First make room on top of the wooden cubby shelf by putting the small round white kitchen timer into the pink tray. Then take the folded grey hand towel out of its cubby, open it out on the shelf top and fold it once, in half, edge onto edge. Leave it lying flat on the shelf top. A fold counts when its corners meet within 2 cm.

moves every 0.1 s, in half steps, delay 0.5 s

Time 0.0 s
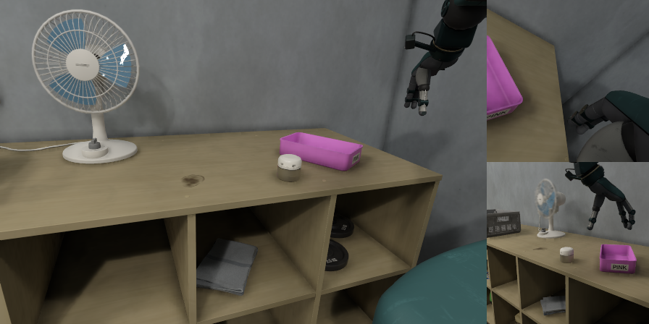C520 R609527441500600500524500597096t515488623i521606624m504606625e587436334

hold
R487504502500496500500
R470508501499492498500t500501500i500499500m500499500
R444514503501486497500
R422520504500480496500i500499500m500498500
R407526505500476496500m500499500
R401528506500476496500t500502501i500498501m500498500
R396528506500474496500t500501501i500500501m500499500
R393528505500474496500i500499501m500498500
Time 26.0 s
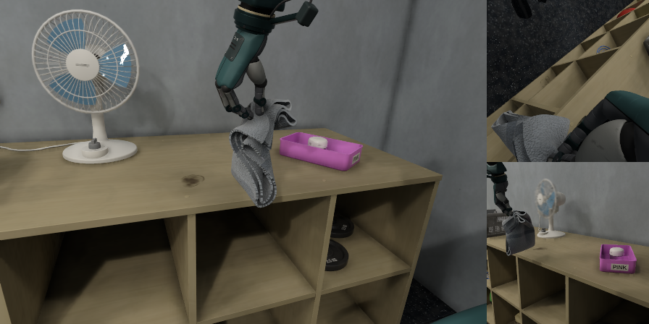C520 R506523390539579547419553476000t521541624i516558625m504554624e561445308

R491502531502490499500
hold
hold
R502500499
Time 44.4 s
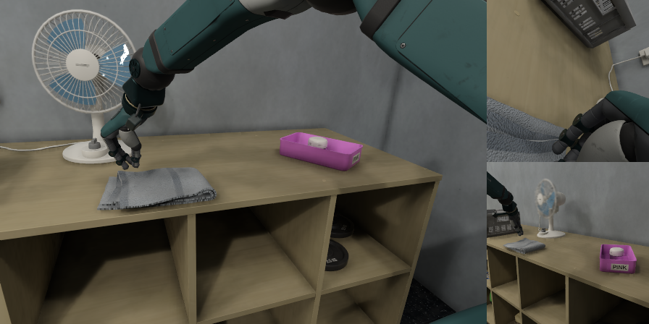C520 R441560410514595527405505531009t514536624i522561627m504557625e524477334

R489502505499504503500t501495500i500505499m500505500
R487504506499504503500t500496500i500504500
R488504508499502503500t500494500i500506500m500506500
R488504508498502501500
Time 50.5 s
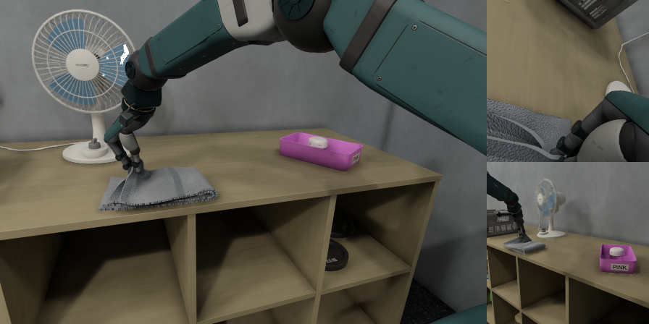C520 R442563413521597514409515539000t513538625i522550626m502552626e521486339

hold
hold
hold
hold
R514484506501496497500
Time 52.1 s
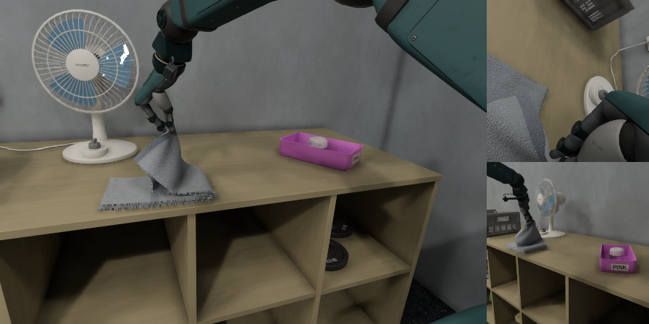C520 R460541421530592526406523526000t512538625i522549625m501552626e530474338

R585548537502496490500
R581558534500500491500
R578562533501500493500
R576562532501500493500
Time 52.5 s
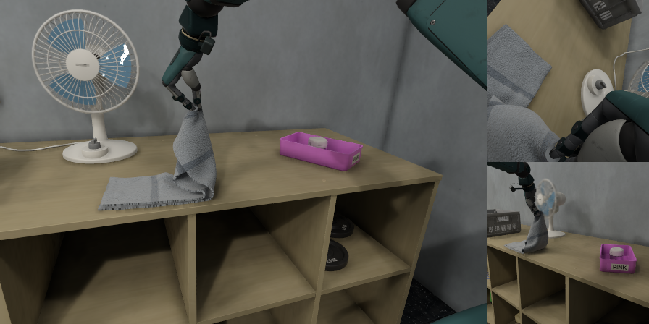C520 R475530429535587535406532515000t512539625i522549625m501552626e537470339

R577562531501500493500
R576562532499500494500
R575562530499500494500
R574560529499502494500
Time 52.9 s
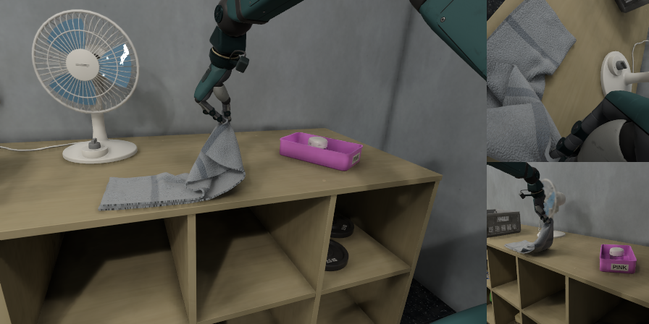C520 R492540436540584537408538514000t512539625i522549625m501552626e543469341

R571554528500504496500
R567544528501506497500
R561540526499508498500
R558536523500510500500
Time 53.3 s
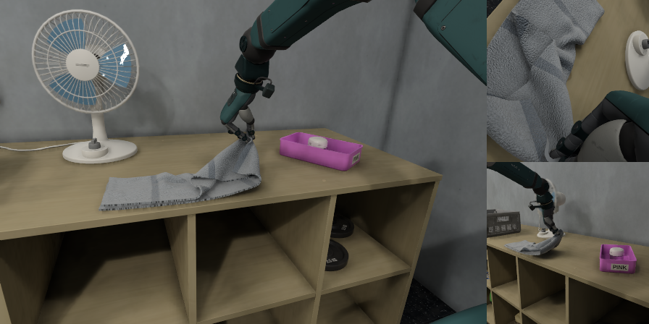C520 R508552442544582537410542514000t512539625i522549625m501552626e547470346

R552532519500510500500
R541526516500508500500
R525516510
hold
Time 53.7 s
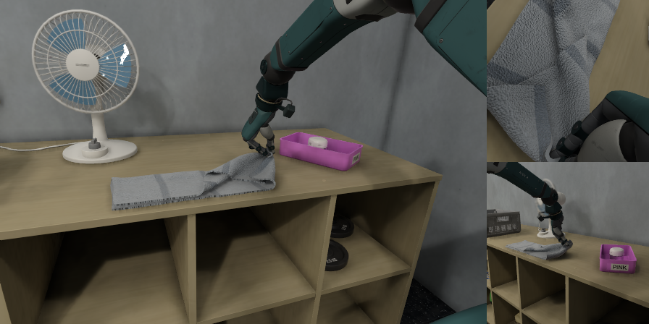C520 R522563448548580535412545516000t512539625i522548625m501552626e551474351

hold
hold
R509498500499508503500t507535484
R517496498501516506500t506528488i498485493m504491495
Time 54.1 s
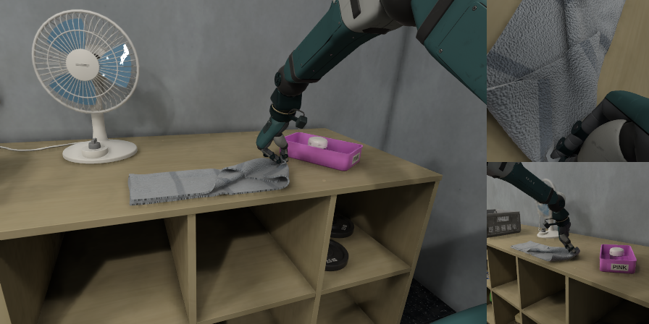C520 R531569452550581532413545522000t512539625i522548625m501552626e554477354

R523496498499520507500t504508496i499501499m502501498
R522498496499520507500t503501499i500506500m501503499
R522498496499520507500t504491499i501515500m501511499
R524498495500520509500t504494500i501510500m502506500
R524500495500520509500t502488500i500516499m502512500
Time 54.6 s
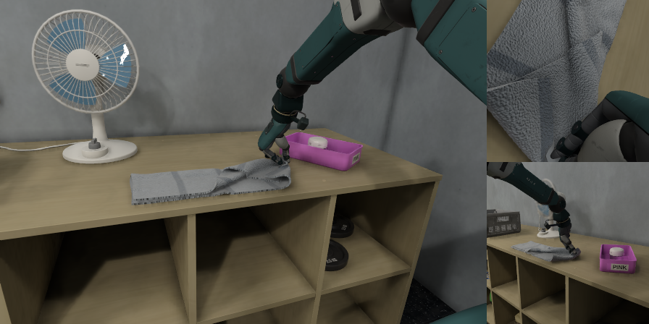C520 R532570452550581531414545523000t512539625i522548625m501552626e555477355

R525502492499520507500t500494500i500506500m500505500
R525500492499520507500t499493500i500505500m500506500
R528498493500522509500t499494500i500504501m499505500
R528500493500522509500i500503500m500504500
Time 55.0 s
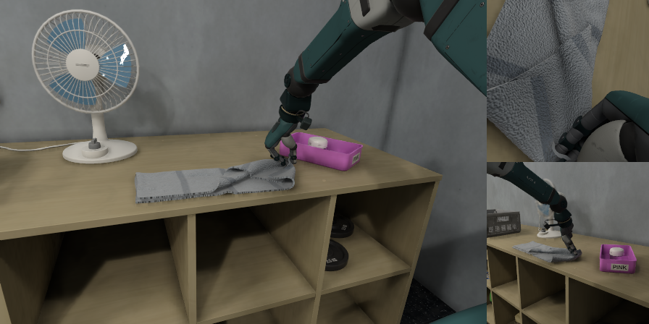C520 R536569450550584523416540536005t514537624i521556625m503558625e557475354

R525498492499520507500
R517482494500512504500t500499500
R507462497t500499500i500501500m500501500
R499446494503502501500
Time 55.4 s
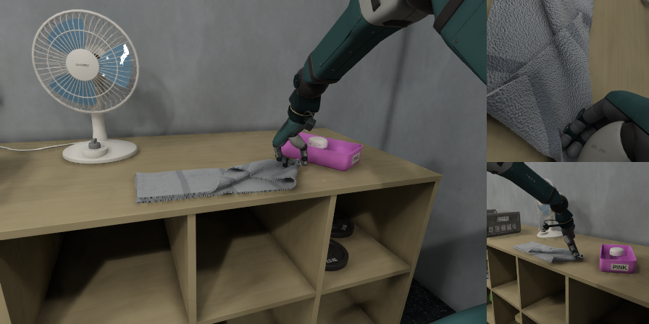C520 R541569449548586516420536548026t515527624i521568625m504567625e560473353

R495438489504506505500t500498500i500502500m500502500
R490448474509514509500i500502500
R484460463512518516500t500497500i500503500m500503500
R481470456516520519500
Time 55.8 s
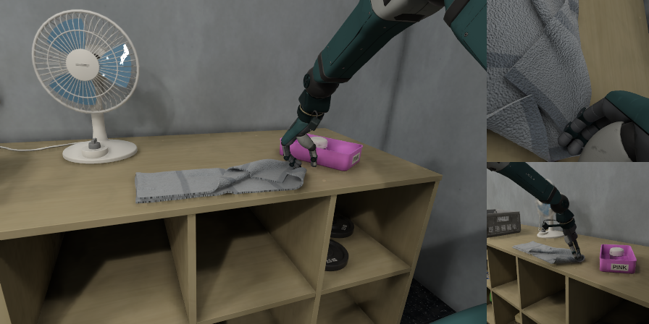C520 R546568447545589510425532558034t515522624i521571625m504571625e562471351

R481472456514520520500t500496500i500503500m500503500
R482474458514520520500
R483476461511518519500i500503500m500502500
R487480469510514515500
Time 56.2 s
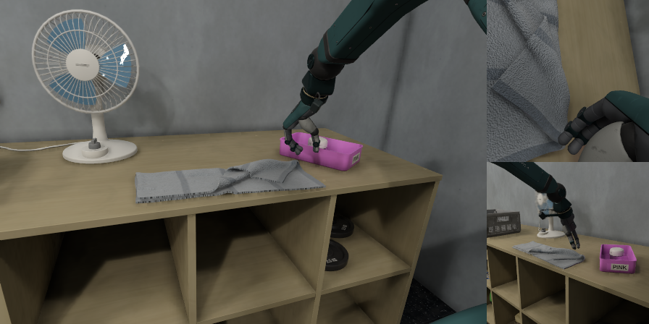C520 R545557445542590511427527563037t515521624i521573625m504573625e563464345

R490488478505508511500i500501500m500501500
R492494488503504505500
hold
hold
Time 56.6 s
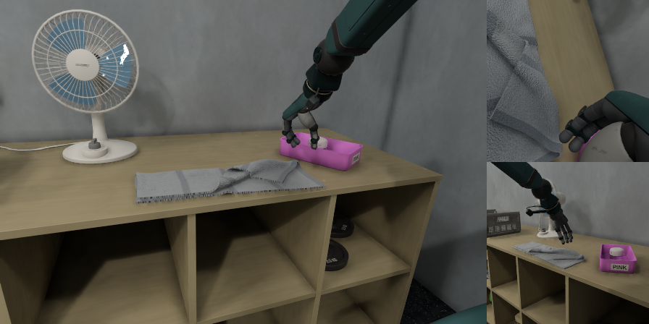C520 R541551436532594516434510575044t515517624i521576625m504576625e565455333

R500500500500500500500
R497500499
R479502494500502504500
R456504488498504510500t501499500m500501500
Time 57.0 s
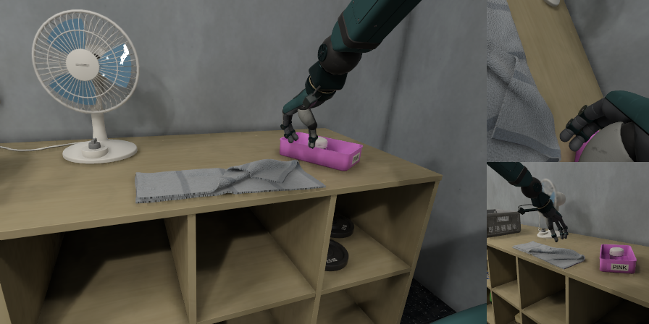C520 R538548431525595518439500579046t515517624i521578625m504578625e565452327

R428508479495508518500
R407510474495508522500i500501500
R397512470493508523500t500499500
R393514467492510524500t500499500
R390514466490510525500
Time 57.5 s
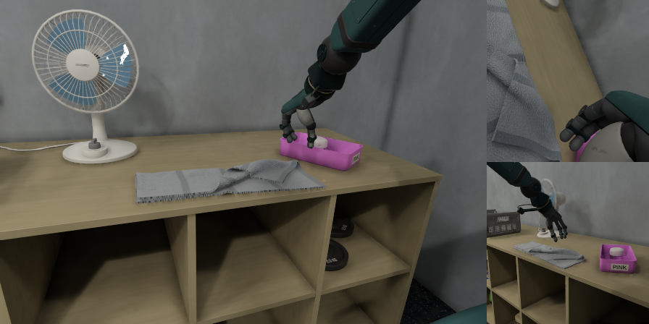C520 R537548431524595518440499580046t515517624i521578625m504578625e565452327

R389512467490510525500t500499500i500501500m500501500
R389512467490510525500
R389514467489510523500t500499500m500501500
R389514467487510524500
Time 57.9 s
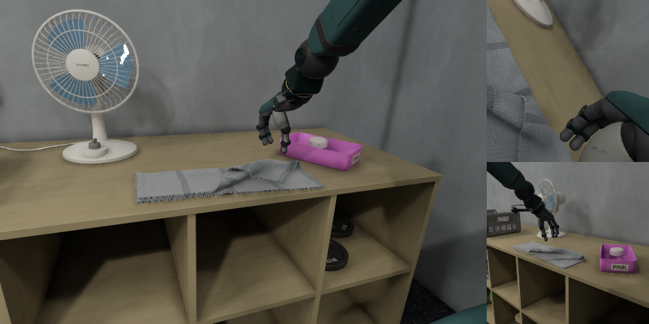C520 R519550426511598514445494583048t515516624i521578625m504578625e560453327

R390514466487510524500t500499500i500501500m500501500
R390514466487512524500
R393516467486512522500
R411530472487510520500
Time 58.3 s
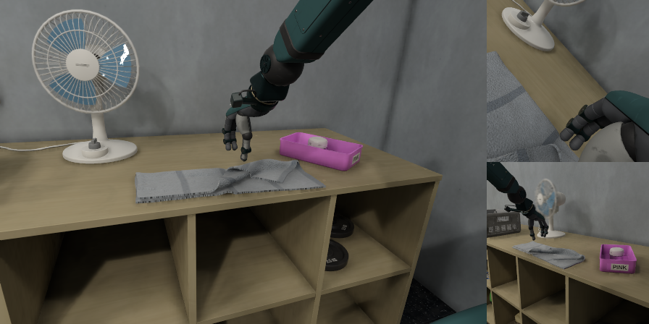C520 R497553419495600507452492587049t515515624i521579625m504579625e553455328

R434544479491506513500
R463552489495504507500
R484554494
R496550497501500502500
